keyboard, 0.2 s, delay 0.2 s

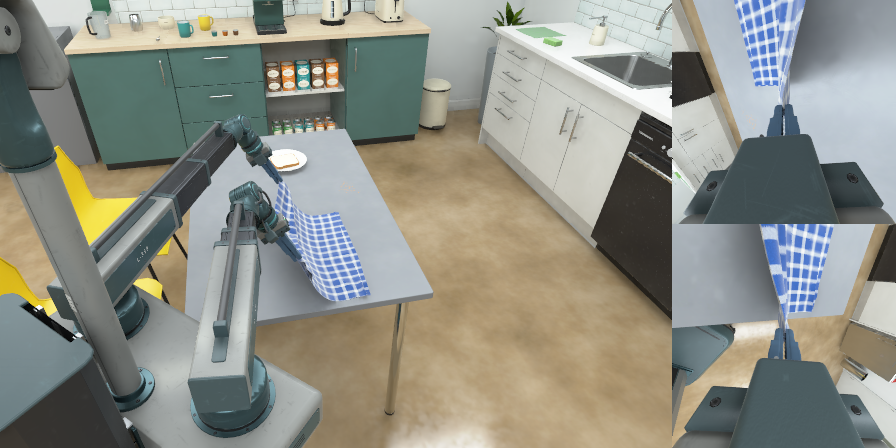R -109 849 998, 47 88 10, 86 -48 20, 2. L -199 849 1408, 47 88 10, -86 48 -17, 2. Camera 1763, 0 59 80, 100 0 0

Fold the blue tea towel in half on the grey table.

R> a1 r20 w1 x1 L> r18 j1 x2
